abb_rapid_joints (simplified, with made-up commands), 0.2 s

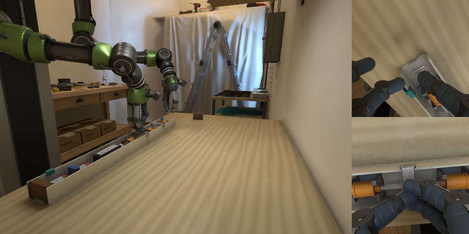R joints -34 5 78 37 -63 113, 415 76 55, 0 1 -100, 0 -100 -1, 0, tips 0 0 142, 12 1 144, -12 0 144. L joints 31 -8 96 38 -76 104, 414 342 76, 0 0 -100, 77 -64 -1, 31, tips 0 17 145, 12 -49 147, -12 -13 147. Torso joints 826. Base. Camera 781 -494 246, -37 90 -22, 93 38 0
T_ROB_R: MoveAbsJ [-34.0,4.8,78.2,37.0,-63.1,112.8], v10, fine, tool0;
T_ROB_R: g_MoveTo 0.0;
T_ROB_R: Set_thumb [0.0,-0.2,142.2];
T_ROB_R: Set_index [11.5,0.5,144.3];
T_ROB_R: Set_middle [-11.5,0.5,144.3];
T_ROB_L: MoveAbsJ [30.5,-8.0,95.7,38.3,-75.8,103.9], v10, fine, tool0;
T_ROB_L: g_MoveTo 31.2;
T_ROB_L: Set_thumb [0.0,17.2,145.2];
T_ROB_L: Set_index [11.5,-49.2,146.8];
T_ROB_L: Set_middle [-11.5,-13.1,146.7];
Set_torso [825.7];
Set_base [0.0,0.0,0.0];

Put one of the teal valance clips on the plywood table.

T_ROB_R: MoveAbsJ [-34.1,5.1,76.5,37.2,-62.2,112.1], v40, fine, tool0;
T_ROB_R: Set_thumb [0.0,18.3,130.8];
T_ROB_R: Set_index [11.5,-15.3,136.4];
T_ROB_R: Set_middle [-11.5,-15.3,136.4];
T_ROB_L: MoveAbsJ [26.3,-14.2,98.7,36.9,-66.3,111.4], v200, fine, tool0;
T_ROB_L: g_MoveTo 31.1;
T_ROB_L: Set_thumb [0.0,17.1,145.3];
T_ROB_L: Set_index [11.5,-49.6,146.7];
T_ROB_L: Set_middle [-11.5,-13.3,147.0];
Set_base [0.2,0.2,0.0];
